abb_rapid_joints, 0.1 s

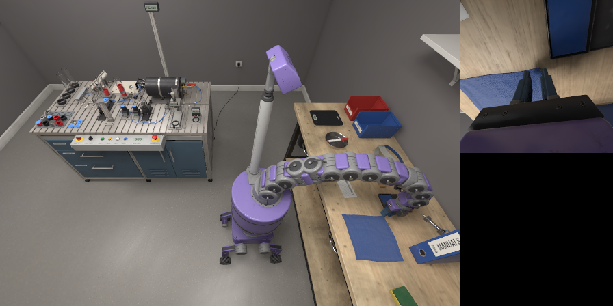R joints 13 18 0 12 0 25 79, 649 -146 43, -1 0 -100, 100 -4 -1, 22. Torso joints 32. Base. Camera -200 -539 1094, 2 61 -79, 100 -3 1
MoveAbsJ [12.9,18.3,0.2,12.2,-0.5,25.5,78.9], vmax, fine, tool0;
g_MoveTo 21.7;
Set_torso [31.9];
Set_base [0.0,0.0,0.0];

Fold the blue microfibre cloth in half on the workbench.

MoveAbsJ [12.7,18.6,0.1,12.9,-0.5,24.2,79.0], vmax, fine, tool0;
Set_base [0.0,-0.1,0.0];
